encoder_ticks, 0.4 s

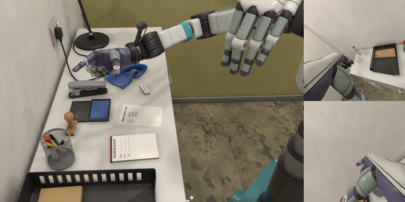R joints -21 59 31 115 11 -20 146, 537 -491 269, 88 47 0, 47 -88 -6, 64, tips 15 -10 122, 16 103 119, 7 36 86, -8 32 78, -18 32 70. L joints 115 3 -59 83 65 -115 69, 513 -89 482, 0 0 -100, -100 0 0, 93, tips 15 10 122, 21 -103 119, 4 -105 123, -13 -106 119, -28 -102 98. Torso joints 308. Camera 933 90 724, -57 -53 -63, -68 73 0
1807,2719,2398,3356,2172,1818,3705,64,15,-10,122,16,103,119,7,36,86,-8,32,78,-18,32,70,3357,2082,1375,2990,2791,736,2832,93,15,10,122,21,-103,119,4,-105,123,-13,-106,119,-28,-102,98,308

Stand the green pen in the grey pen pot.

done
